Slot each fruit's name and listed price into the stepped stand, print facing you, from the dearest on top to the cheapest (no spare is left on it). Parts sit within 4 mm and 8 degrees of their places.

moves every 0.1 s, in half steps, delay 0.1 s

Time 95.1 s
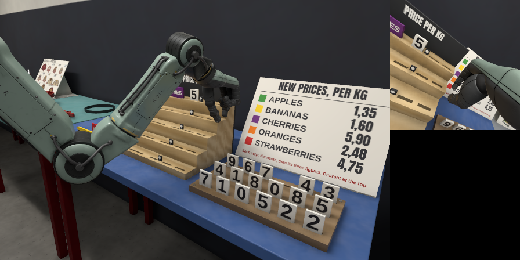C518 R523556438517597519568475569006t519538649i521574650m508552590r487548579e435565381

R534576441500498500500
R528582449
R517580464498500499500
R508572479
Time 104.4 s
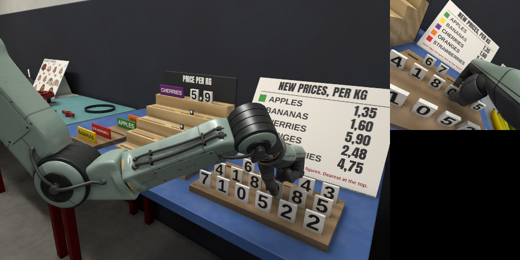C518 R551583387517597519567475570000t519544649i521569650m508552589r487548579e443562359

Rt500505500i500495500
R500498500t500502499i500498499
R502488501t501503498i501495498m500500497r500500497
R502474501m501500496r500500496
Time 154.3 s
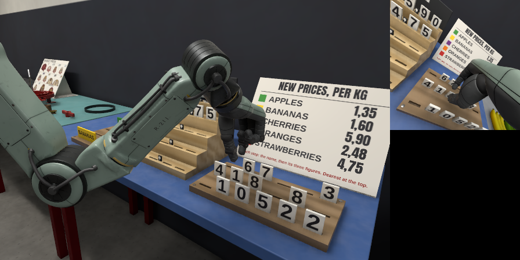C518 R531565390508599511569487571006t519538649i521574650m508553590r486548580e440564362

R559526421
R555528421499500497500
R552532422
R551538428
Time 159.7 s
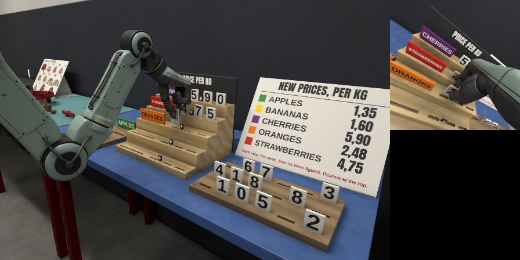C518 R485556459508599509571488569000t519547649i522567651m508552581r486549573e420569394

R502512501496498502500
R502524504494496506500
R502522504
R501516503499500502500
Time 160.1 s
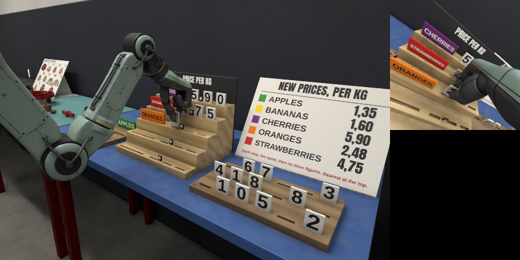C518 R485559459505600506570492571000t519547649i522567651m508552581r486549573e420569394

R499516502
R500518500
R500514500
R500508500
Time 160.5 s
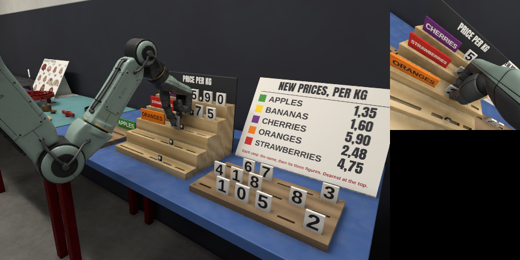C518 R485563459505600506571492570000t519547649i522567651m508552581r486549573e418570392

R500504500
hold
R500504500
hold
Rt501505499i501495499
Rt500502500i500498500
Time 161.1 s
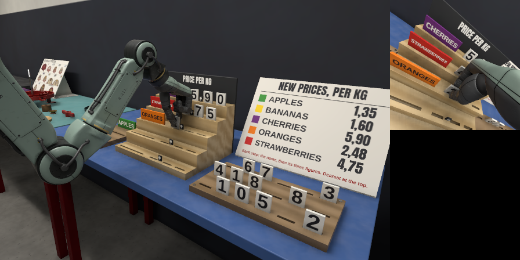C518 R485563459505600506571492570000t519547649i522567651m508552581r486549573e418570392

R499506502t500499500i500501500
hold
R498502499t500499499i500501499
Rt500499500
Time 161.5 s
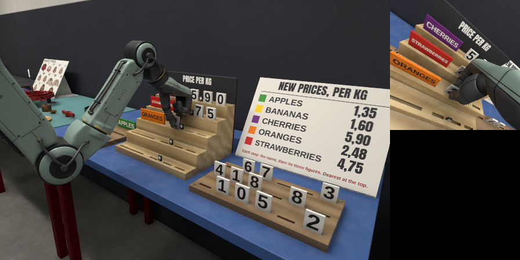C518 R485564459505600506571492570000t519545649i522568651m508552581r486549573e418570392

R499496497t500497500i499503500
R501482498t500494500i499506500m500500502r500500502
R504466498t500494500i499506500m500499504r500499504
R510454487m500500506r500499505
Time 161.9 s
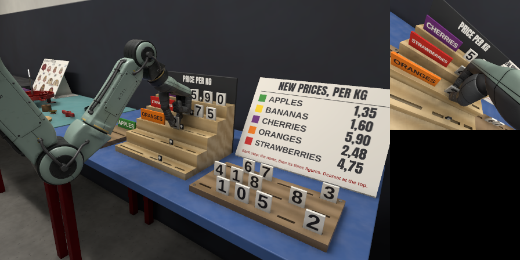C518 R485561459505600506571492570002t519541649i521572651m508552583r486549574e420569393

R518452471t501498500i500501500m500500505r500500504
R534472448501500498500r500500503
R552500429501498498500m500500502
R559522421503498499500
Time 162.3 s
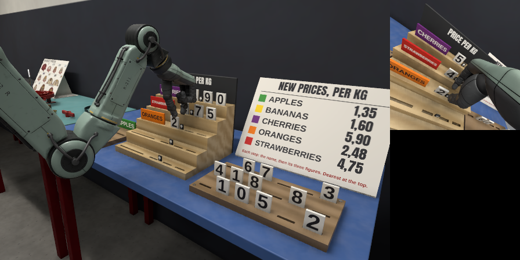C518 R491553450506600507570491571006t520538649i521574651m508552588r486548579e426567390

R560532424504500498500r500500501
R556538427502500497500
R555540428502498497500
R555542428
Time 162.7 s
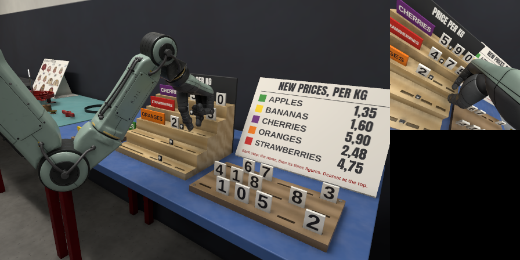C518 R502559436507599509570489571006t520538649i521574651m508552589r486548580e426569382

R552544429502500497500
R549548431
R544550435502500497500
R532552451
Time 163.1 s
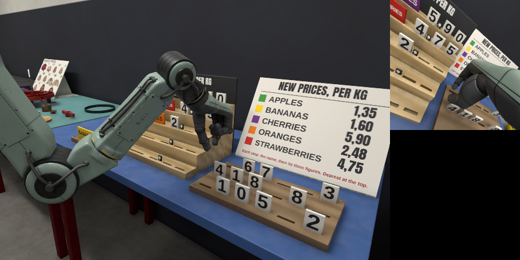C518 R515571418509599511569486572006t520538649i521574651m508552589r486548580e426571372

R520552470
R509542489
R502530497
R500516500
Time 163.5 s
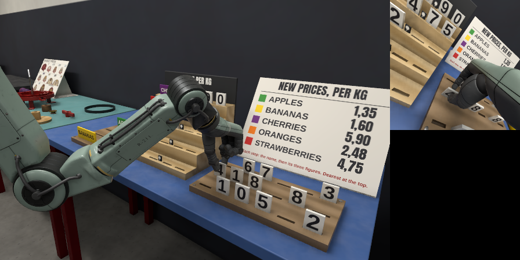C518 R519581413509599512568485572006t520538649i521574651m508552589r486548580e423572370

hold
hold
R498502499t500503500i501496500
Rt500506500i501493500
